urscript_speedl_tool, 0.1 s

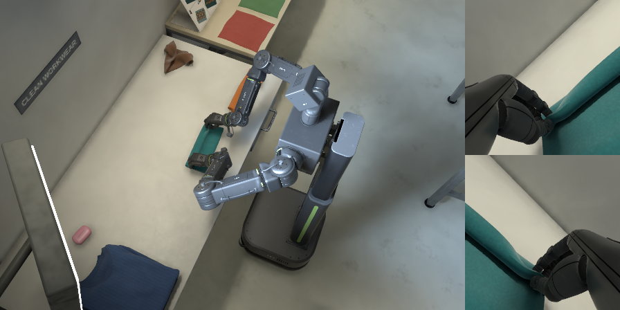R -63 1810 1171, -32 94 12, -89 -34 30, 2, tips 13 34 103, 18 48 106, 4 48 105, -11 43 103, -24 45 92. L -129 1811 967, -32 94 11, 89 34 -30, 0, tips 13 -37 103, 18 -50 106, 4 -43 103, -11 -43 103, -24 -45 92. Base. Camera 2641, 3 87 49, 100 -3 0

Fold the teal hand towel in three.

speedl(in_tool([0.000, -0.003, -0.007, 0.10, 0.09, 0.03]), a=5) # right
rq_move(136) # right
set_thumb([-0.004, -0.070, -0.012]) # right
set_index([0.001, 0.050, -0.011]) # right
set_middle([0.008, 0.017, -0.010]) # right
set_ring([0.000, 0.033, -0.008]) # right
set_little([0.012, 0.034, -0.007]) # right
speedl(in_tool([0.000, 0.002, -0.009, -0.11, -0.01, 0.00]), a=5) # left
rq_move(139) # left
set_thumb([0.002, 0.056, 0.007]) # left
set_index([0.000, -0.052, -0.002]) # left
set_middle([0.000, -0.051, 0.003]) # left
set_ring([0.000, -0.048, -0.005]) # left
set_little([0.021, -0.065, -0.014]) # left
set_base([0.000, 0.000, 0.00])
